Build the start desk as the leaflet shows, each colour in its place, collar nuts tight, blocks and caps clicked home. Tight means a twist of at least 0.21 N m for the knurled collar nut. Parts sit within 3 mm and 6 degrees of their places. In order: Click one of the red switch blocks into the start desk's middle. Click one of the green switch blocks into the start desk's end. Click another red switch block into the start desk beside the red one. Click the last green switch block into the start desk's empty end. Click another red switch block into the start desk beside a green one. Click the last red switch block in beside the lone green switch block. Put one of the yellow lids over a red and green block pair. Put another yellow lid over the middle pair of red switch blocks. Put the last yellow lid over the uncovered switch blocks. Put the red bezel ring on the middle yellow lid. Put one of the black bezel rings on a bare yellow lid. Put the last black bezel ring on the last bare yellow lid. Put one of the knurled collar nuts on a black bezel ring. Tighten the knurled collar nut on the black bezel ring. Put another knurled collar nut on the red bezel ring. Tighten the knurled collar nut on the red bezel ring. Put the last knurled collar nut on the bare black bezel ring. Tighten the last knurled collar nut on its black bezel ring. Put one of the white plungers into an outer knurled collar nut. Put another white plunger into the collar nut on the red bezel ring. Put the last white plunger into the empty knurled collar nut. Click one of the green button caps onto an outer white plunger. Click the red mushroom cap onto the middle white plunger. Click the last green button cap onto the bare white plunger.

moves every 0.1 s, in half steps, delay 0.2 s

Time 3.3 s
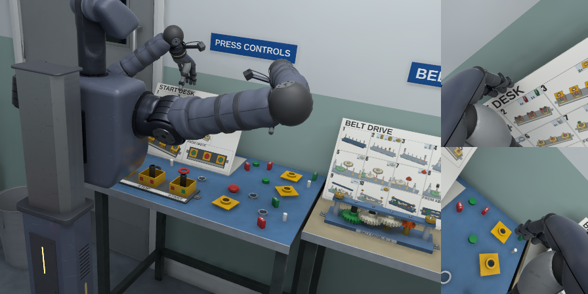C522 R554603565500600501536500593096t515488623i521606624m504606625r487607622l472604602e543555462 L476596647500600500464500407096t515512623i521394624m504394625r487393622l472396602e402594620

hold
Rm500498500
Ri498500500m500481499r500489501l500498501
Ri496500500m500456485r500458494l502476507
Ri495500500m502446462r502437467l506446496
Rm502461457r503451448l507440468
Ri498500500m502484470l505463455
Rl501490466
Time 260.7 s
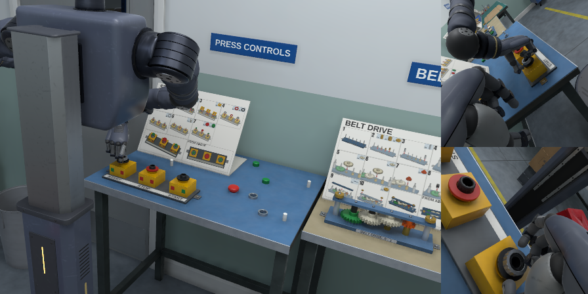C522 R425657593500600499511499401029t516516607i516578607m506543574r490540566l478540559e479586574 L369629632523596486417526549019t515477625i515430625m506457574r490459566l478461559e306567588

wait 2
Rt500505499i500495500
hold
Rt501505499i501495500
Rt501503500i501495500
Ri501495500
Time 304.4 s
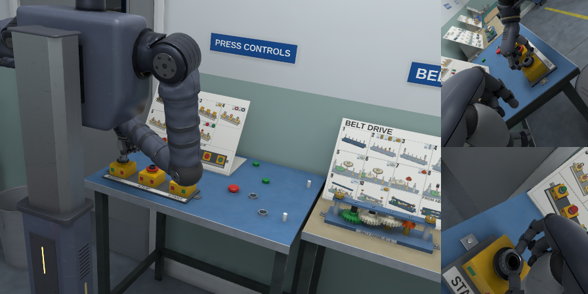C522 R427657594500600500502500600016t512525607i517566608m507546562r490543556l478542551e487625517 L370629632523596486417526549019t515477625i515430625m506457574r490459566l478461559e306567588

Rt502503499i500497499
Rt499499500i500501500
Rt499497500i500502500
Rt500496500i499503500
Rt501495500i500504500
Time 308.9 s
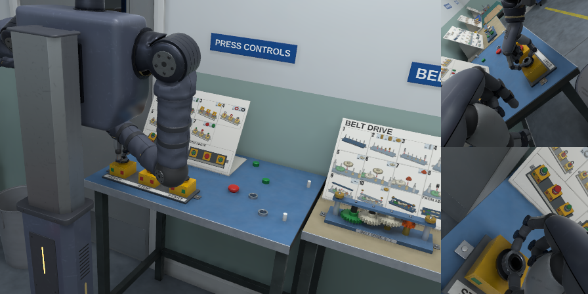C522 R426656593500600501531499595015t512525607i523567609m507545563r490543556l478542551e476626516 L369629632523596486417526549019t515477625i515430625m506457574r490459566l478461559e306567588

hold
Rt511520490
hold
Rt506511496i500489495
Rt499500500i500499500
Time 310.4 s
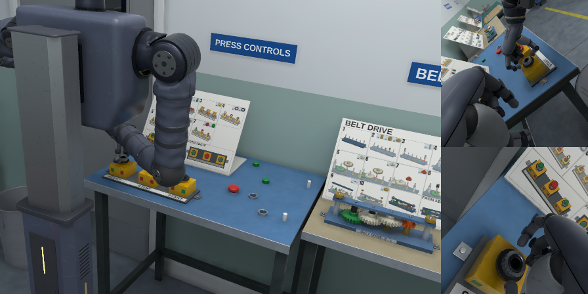C522 R426657594500600500536500593030t514516607i517578608m507544570r490542561l478540555e475626516 L369629632523596486417526549019t515477625i515430625m506457574r490459566l478461559e306567588

Rr500500502
Rl500500501
Rr500500501l500500501
Rl500500501
hold
R502492501
R506478501500496500500
R517468498500490500500
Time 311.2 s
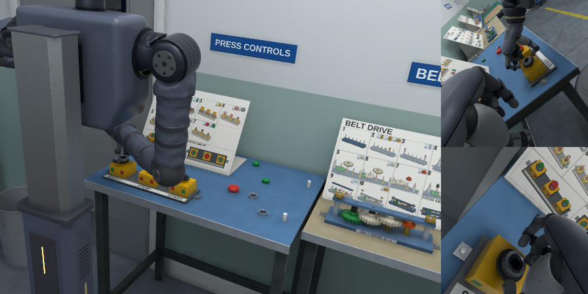C522 R426657594500600500536500593030t515516607i516578607m507544574r490540565l479539559e475626516 L369629632523596486417526549019t515477625i515430625m506457574r490459566l478461559e306567588

R535464494500486500500e543500500
R556470489500482500500
R579482483500478500500
R593490482500478500500
R598494482500482500500e606480466
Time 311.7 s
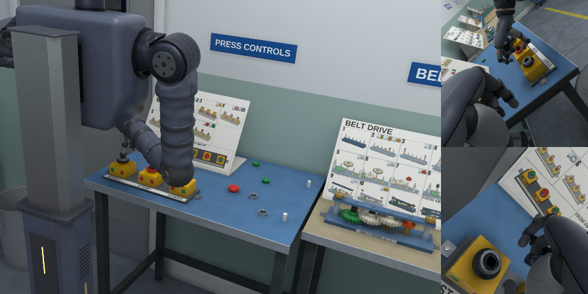C522 R434649592501600500526500597030t515516607i516578607m507544574r490540566l479539559e483626515 L369629632523596486417527549019t515477625i515430625m506457574r490459566l478461559e306567588

R596498481499484502500
R596500481499486502500
R595500478500488500500
R595500478500490500500
R597500479500490500500e591438453
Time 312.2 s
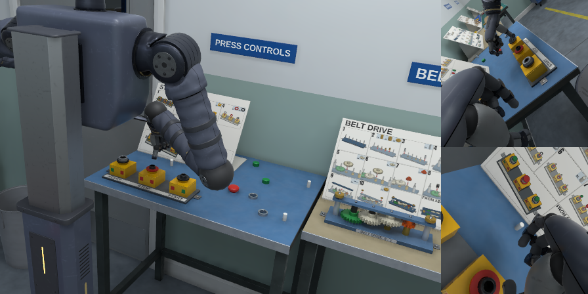C522 R460648587500600500509500600030t515516607i516578607m507544574r490540566l479539559e511620505 L369629632523596486417527549019t515477625i515430625m506457574r490459566l478461559e306567588

R597500479500488500500
R597498479500488500500
R597500479500490500500
R597502479500490500500
R596506476500490500500
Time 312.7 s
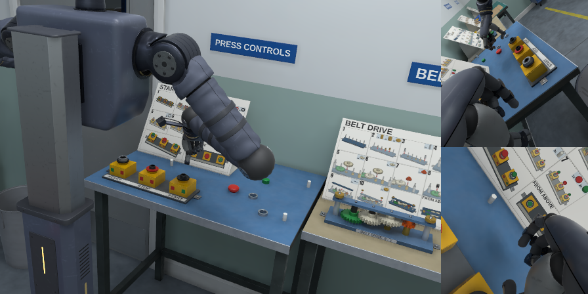C522 R487647581500600500498500600030t516516607i516578607m507544574r490540566l479539559e535602492 L369629632523596486417526549019t515477625i515430625m506457574r490459566l478461559e306567588

R596510476500492500500
R597512479500494500500
R597512479500494500500
R595514478500494500500
R594514477500496500500
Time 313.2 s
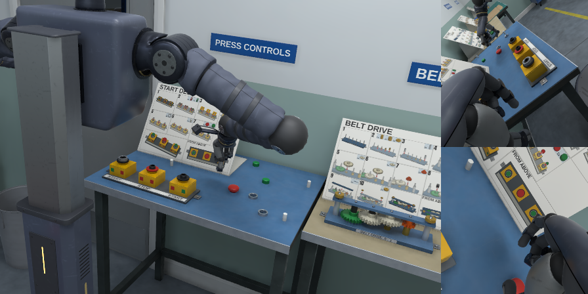C522 R513649576500600500489500599030t516516607i516578607m507544574r490540566l479539559e549578482 L369629632523596486417526549019t515477625i515430625m506457574r490459566l478461559e306567588

R589518477500496500500
R575526479500496500500
R557536487
R538544493
R522546496
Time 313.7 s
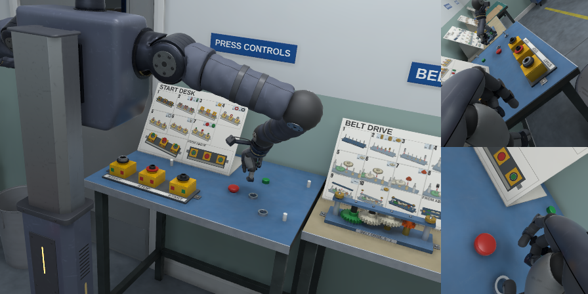C522 R538654570500600500485500599030t515516607i516578607m507544574r490540566l479539559e554563480 L369629632523596486417526549019t515477625i515430625m506457574r490459566l478461559e306567588

R513540498
R505532498
R501520498
hold
hold
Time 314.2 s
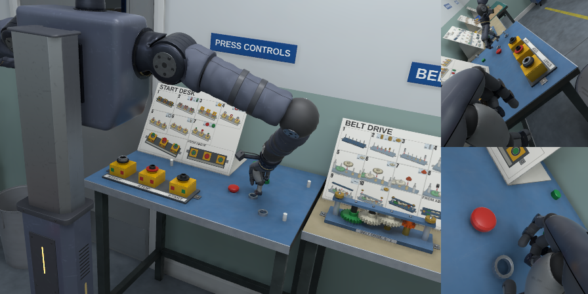C522 R544665569500600500485500599030t516516607i516578607m507544574r490540566l479539559e552569482 L369629632523596486417526549019t515477625i515430625m506457574r490459566l478461559e306567588

hold
R500506500
R502512501
R502516501
R499516502500498500500
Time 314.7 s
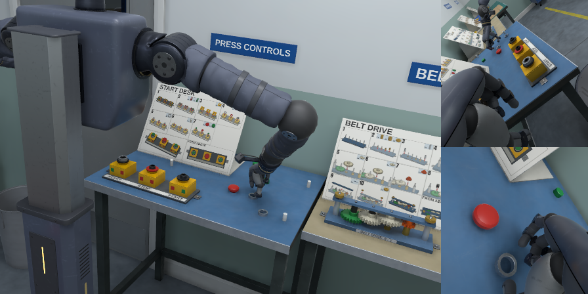C522 R544667568500600500485500599030t516516607i516578607m507544574r490540566l479539559e552570482 L369629632523596486417526549019t515477625i515430625m506457574r490459566l478461559e306567588

R499516502
R499514502
R500512500
R500508500
R500504500
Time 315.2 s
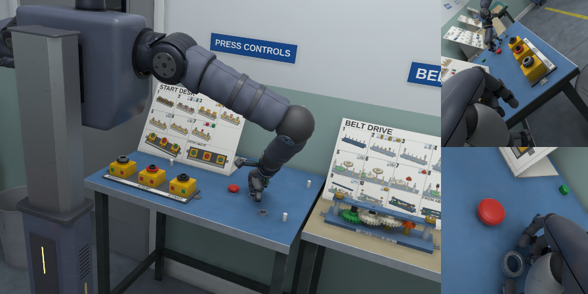C522 R544671569500600500484500599030t516516607i516578607m507544574r490540566l479539559e551574483 L369629632523596486417526549019t515477625i515430625m506457574r490459566l478461559e306567588

hold
hold
R500500500t501504499i500496500
Rt501505499i500495500
Ri500495500
Rt501503500i501495500
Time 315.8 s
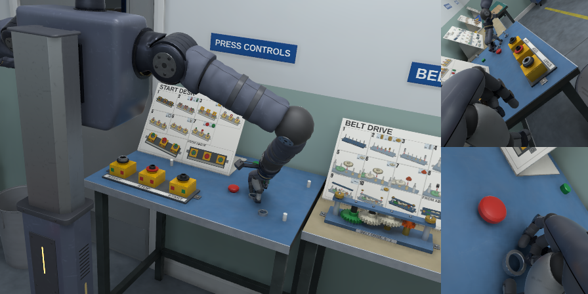C522 R544672569500600500484500599027t516518606i516576607m507544574r490540566l479539559e551575483 L369629632523596486417526549019t515477625i515430625m506457574r490459566l478461559e306567588

Rt500502500i500495500
Rt500502500i500495500
Rt500502500i500495500
Rt501503500i501495500
Rt500501500i500499500
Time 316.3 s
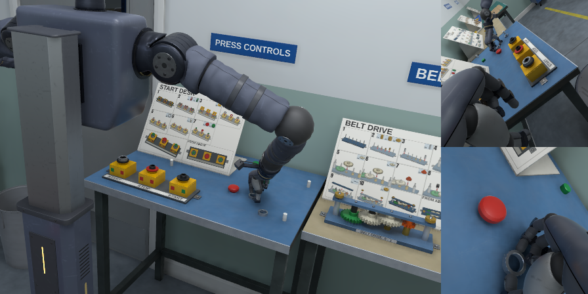C522 R544672569500600500484500599019t517523606i517568607m507544574r490540566l479539559e551575484 L369629632523596486417526549019t515477625i515430625m506457574r490459566l478461559e306567588

Rt500504499i501496498m500500498r500501498l500501499
Rt500508497i501493496m500500497r500500497l501500497
Rt500508497i501492496m500500497r500500497l501500497
Rt501509497i502490497m500500497r500500497l501500497
Rm500500497r500500497
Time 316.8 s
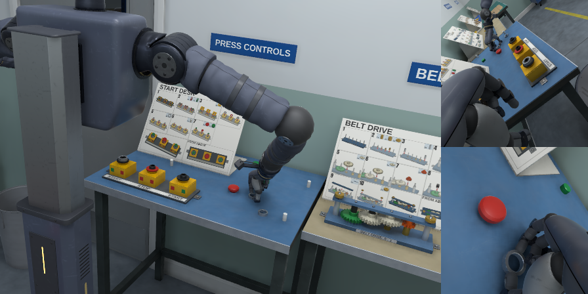C522 R544672569500600500484500599016t517524606i517567607m507544571r490540563l479539557e551575483 L369629632523596486417526549019t515477625i515430625m506457574r490459566l478461559e306567588

Rm500500497r500500497l500500498
Ri501490496m500500497r500500497l500500498
hold
Rm500500497r500501498l500501498
R500496500
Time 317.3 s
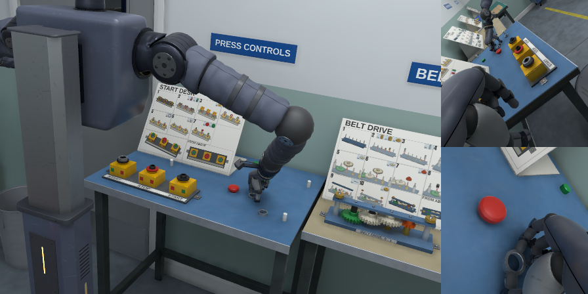C522 R544672569500600500484500599016t517525607i517567608m507544567r490540559l479539554e551575483 L369629632523596486417526549019t515477625i515430625m506457574r490459566l478461559e306567588

R498492499
R500488500m500501498r499501499l500501499
R501482498
R501478498
R500480500r500501499l500501499
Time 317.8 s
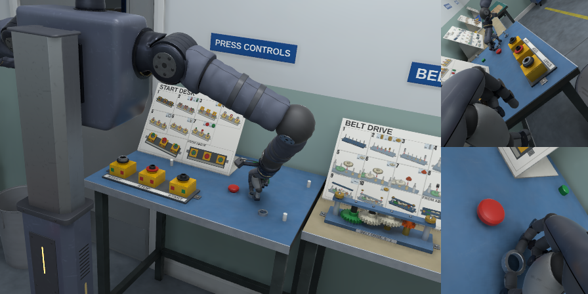C522 R544670569500600500484500599016t517525607i517567608m507545563r490541557l479541552e551573483 L369629632523596486417526549019t515477625i515430625m506457574r490459566l478461559e306567588

R500488500
R500496500
hold
hold
R497484501500492500500
R496466503500482500500
